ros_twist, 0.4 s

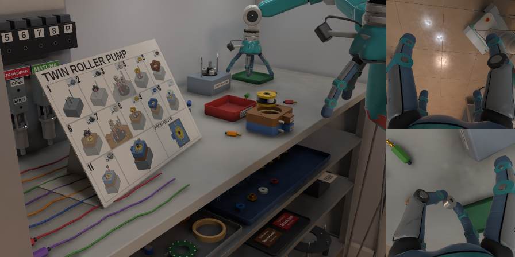R 287 -690 64, -1 0 -100, -50 -87 1, 16, tips 0 -16 122, 83 0 118, 0 14 122, -83 0 118. L 418 280 266, 0 0 -100, 0 -100 0, 126, tips 0 73 123, 73 0 123, 0 -73 123, -73 0 123. Base. Camera 808 845 484, -18 -91 -37, -98 19 1

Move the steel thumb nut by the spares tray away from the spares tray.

right_twist: {linear: {x: 0.001, y: -0.001, z: 0.040}, angular: {x: 0.00, y: 0.00, z: 0.00}}
right_gripper: {position: 0.001}
right_thumb: {thumb_x: 0.000, thumb_y: 0.000, thumb_z: 0.000}
right_index: {index_x: 0.000, index_y: 0.000, index_z: 0.000}
right_middle: {middle_x: 0.000, middle_y: 0.000, middle_z: 0.000}
right_ring: {ring_x: 0.000, ring_y: 0.000, ring_z: 0.000}
left_twist: {linear: {x: 0.000, y: 0.000, z: 0.000}, angular: {x: 0.00, y: 0.00, z: 0.00}}
left_gripper: {position: 0.126}
left_thumb: {thumb_x: 0.000, thumb_y: 0.000, thumb_z: 0.000}
left_index: {index_x: 0.000, index_y: 0.000, index_z: 0.000}
left_middle: {middle_x: 0.000, middle_y: 0.000, middle_z: 0.000}
left_ring: {ring_x: 0.000, ring_y: 0.000, ring_z: 0.000}
cmd_vel: {linear: {x: 0.000, y: 0.000}, angular: {z: 0.000}}
